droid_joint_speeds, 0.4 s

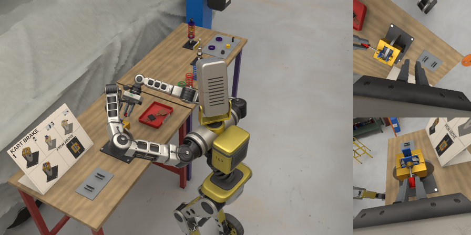R joints 83 -10 -42 27 89 -87 110, 559 122 209, -17 74 -64, 97 23 0, 16. L joints 124 47 -100 86 -69 107 -108, 455 268 310, 0 1 -100, -53 85 1, 16. Torso joints 378. Base. Camera -709 1066 1597, 50 -54 -68, -74 -67 -2

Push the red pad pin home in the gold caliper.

[0.08, -0.20, 0.01, -0.23, -0.03, 0.09, -0.04, 1.00, 0.00, 0.00, 0.00, 0.00, 0.00, 0.00, 0.00, 0.86, 0.000, 0.000, 0.000, -0.002]
